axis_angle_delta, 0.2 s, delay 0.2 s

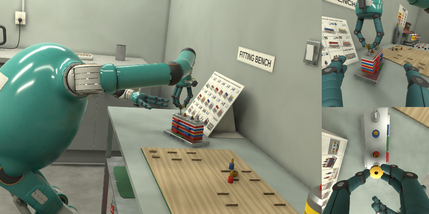R 631 -84 153, 0 0 -100, -99 -11 0, 21, tips 0 -19 145, 12 20 146, -12 18 146. L 556 10 129, 42 -90 -9, -91 -42 0, 126, tips 0 75 145, 12 -74 147, -12 -74 147. Base. Camera -487 -1551 583, 55 80 -24, 84 -54 11

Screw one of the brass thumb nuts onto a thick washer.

right position: 0.0 0.1 -0.1; gripper: 0.6; thumb: 0.0 0.9 -0.3; index: 0.0 -0.6 -0.2; middle: 0.0 -0.7 -0.2
base: 0.0 0.0 0.0
